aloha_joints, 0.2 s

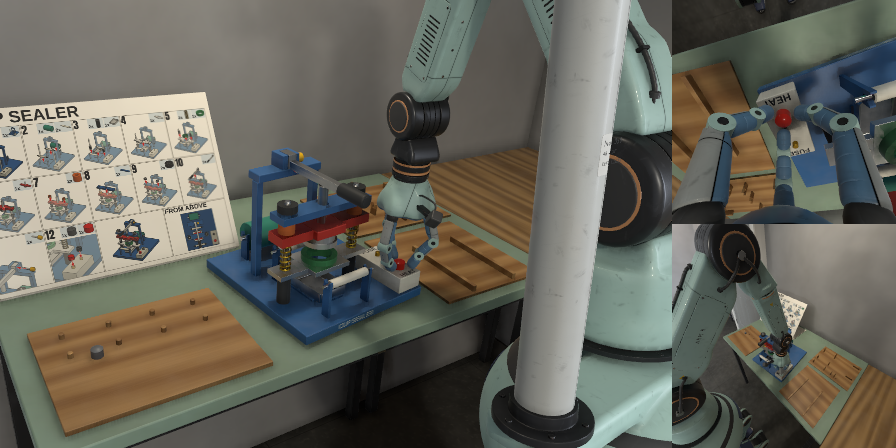R joints 5 26 130 2 17 -51, 348 -32 67, 0 0 -100, 71 70 0, 27, tips 0 -22 147, 19 11 146, -19 11 146. Torso joints 280. Base. Camera -325 650 571, 71 -57 -43, -60 -80 7
[0.084, 0.448, 2.264, 0.034, 0.299, -0.894, 0.19, 0.000, -0.022, 0.147, 0.019, 0.011, 0.146, -0.019, 0.011, 0.146, 0.280, 0.000, 0.000, 0.000]

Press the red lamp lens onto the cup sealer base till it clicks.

[0.084, 0.454, 2.264, 0.035, 0.293, -0.895, 0.19, 0.000, -0.022, 0.147, 0.019, 0.011, 0.146, -0.018, 0.010, 0.147, 0.280, 0.000, 0.000, 0.000]
